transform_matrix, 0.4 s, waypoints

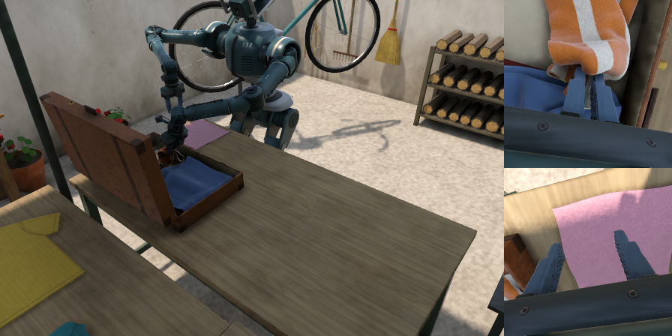R 360 -212 133, 1 0 -100, -100 -4 -1, 59. L 585 33 94, 1 -40 -92, -100 -4 0, 8. Base. Camera 1440 1313 1013, -60 -57 -56, -67 74 -2
right matrix: 0.036 -0.999 0.008 0.360 -0.999 -0.036 0.004 -0.212 -0.003 -0.008 -1.000 0.133; gripper: 0.059
left matrix: 0.038 -0.999 0.013 0.585 -0.917 -0.040 -0.398 0.033 0.398 0.003 -0.917 0.094; gripper: 0.008
base: 0.000 0.000 0.000

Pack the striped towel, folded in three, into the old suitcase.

right matrix: 0.037 -0.999 0.008 0.360 -0.999 -0.037 0.003 -0.212 -0.003 -0.008 -1.000 0.133
left matrix: 0.038 -0.999 0.015 0.584 -0.915 -0.041 -0.402 0.039 0.402 0.001 -0.915 0.077; gripper: 0.005
